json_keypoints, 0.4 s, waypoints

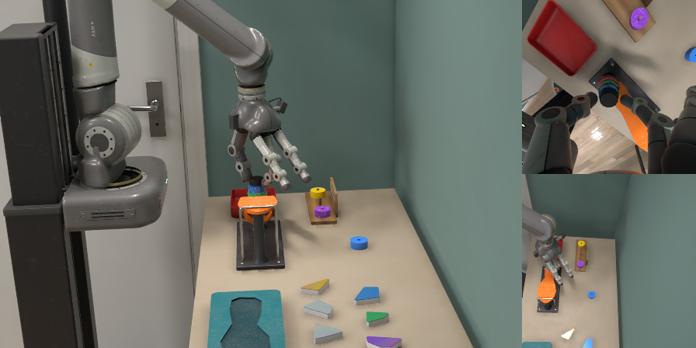R 378 -7 135, 1 0 -100, 67 -75 1, 39, tips 0 -32 176, 30 125 157, 0 30 178, -30 125 157. Camera 374 -1842 755, 1 95 -32, 100 -2 -4
{"arm": {"points": [377.6, -6.6, 254.6, 358.5, 15.0, 134.5, 397.8, -28.9, 134.8], "thumb": [0.0, -32.1, 175.9], "index": [30.3, 124.8, 156.7], "middle": [0.0, 30.1, 178.3], "ring": [-30.3, 124.7, 156.8]}}

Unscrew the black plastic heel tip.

{"arm": {"points": [377.5, -6.4, 254.9, 359.4, 14.4, 134.7, 396.8, -27.8, 135.0], "thumb": [0.0, -29.7, 175.9], "index": [30.3, 124.8, 157.1], "middle": [0.0, 27.2, 178.3], "ring": [-30.3, 124.3, 156.9]}}
